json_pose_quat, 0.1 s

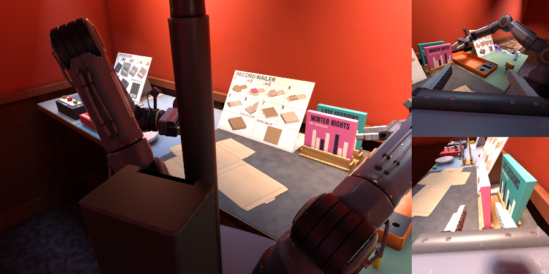R 671 -251 159, 31 89 -33, 94 -33 -1, 57. L 336 186 275, 29 -95 -7, -96 -30 1, 110. Base. Camera -380 -201 623, 80 42 -43, 44 -90 -6
{"right": {"position": [0.671, -0.251, 0.159], "rotation": [0.337, -0.668, -0.469, -0.469], "gripper": 0.057}, "left": {"position": [0.336, 0.186, 0.275], "rotation": [0.408, 0.591, -0.431, 0.546], "gripper": 0.110}, "base": [0.000, 0.000, 0.000]}

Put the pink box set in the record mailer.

{"right": {"position": [0.687, -0.251, 0.146], "rotation": [0.338, -0.661, -0.481, -0.467], "gripper": 0.060}, "left": {"rotation": [0.408, 0.590, -0.431, 0.547]}}
